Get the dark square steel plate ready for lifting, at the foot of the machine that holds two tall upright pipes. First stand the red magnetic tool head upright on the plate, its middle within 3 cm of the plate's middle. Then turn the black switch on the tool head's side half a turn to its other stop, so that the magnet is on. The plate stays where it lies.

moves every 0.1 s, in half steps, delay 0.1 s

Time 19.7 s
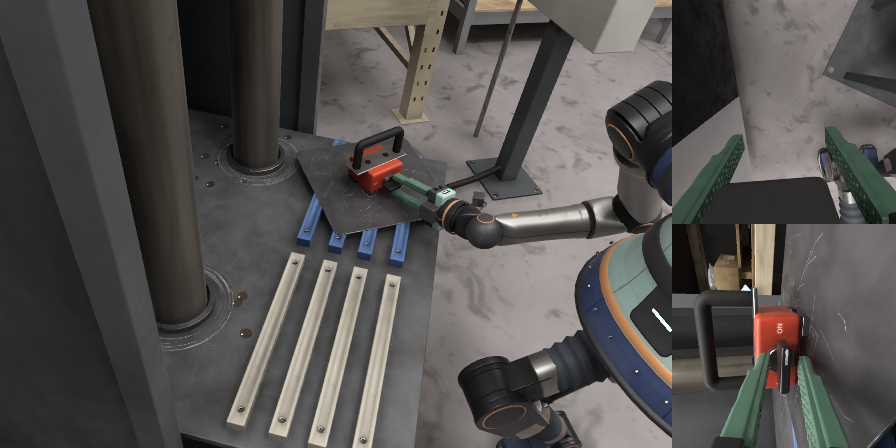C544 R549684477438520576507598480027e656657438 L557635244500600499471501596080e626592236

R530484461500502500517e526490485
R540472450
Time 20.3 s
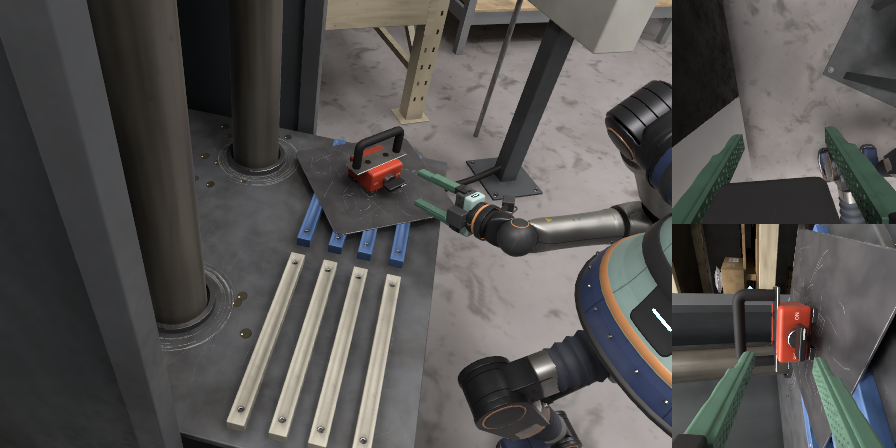C544 R561672462439521576507597479066e668652431 L557635244500600499471501596080e626592236

R511470485
R504486495
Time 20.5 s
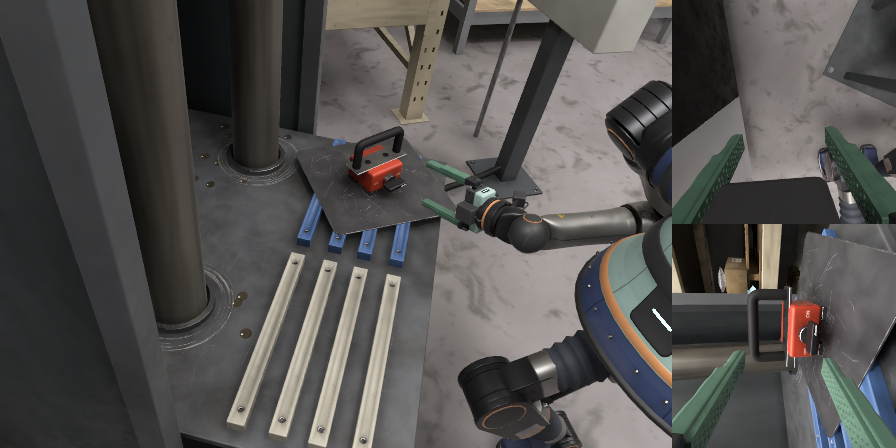C544 R562669461438521576507597479079e669651431 L557635244500600499471501596080e626592236

hold
hold
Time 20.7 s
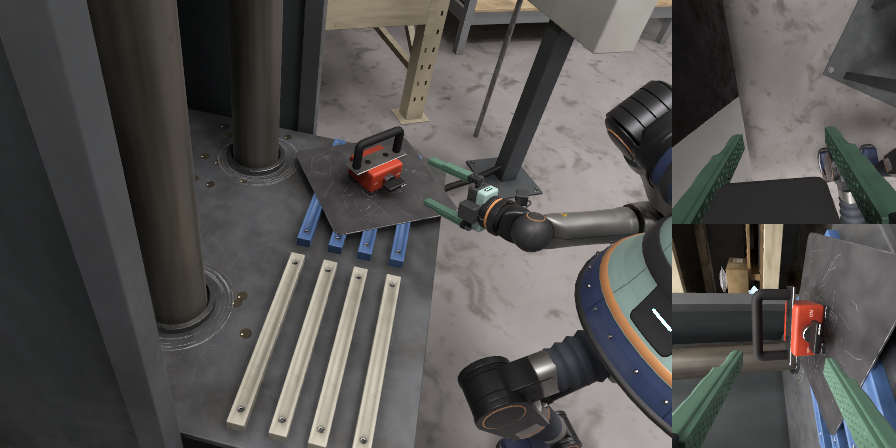C544 R562668460438521576507598479080e669651430 L557635244500600499472501596080e626592236

hold
hold
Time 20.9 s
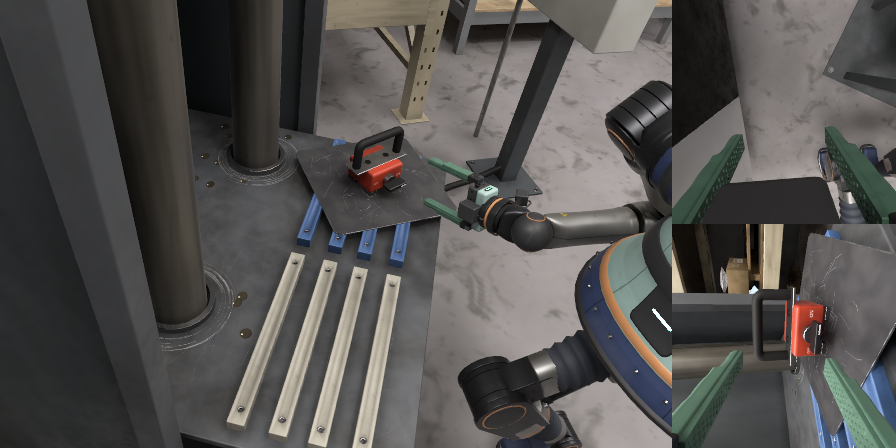C544 R562668461438521576507598479080e669651430 L557635244500600499472501596080e626592236

hold
hold
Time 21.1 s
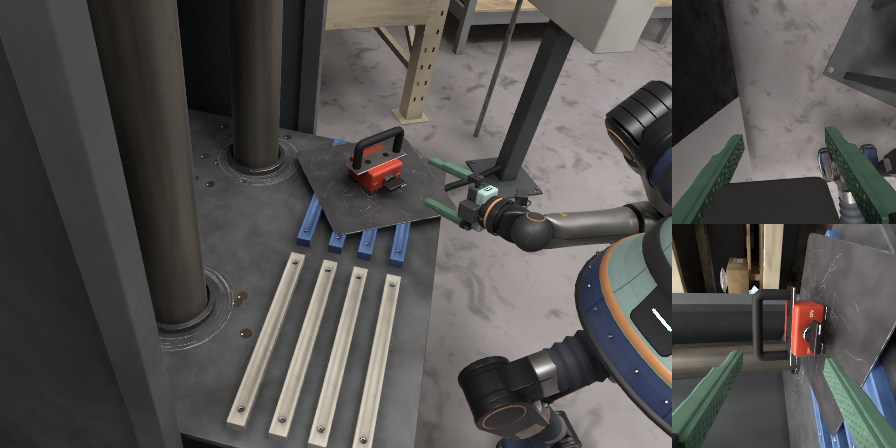C544 R562668461438521576507598479080e669651430 L557635244500600499472501596080e626592236

hold
hold
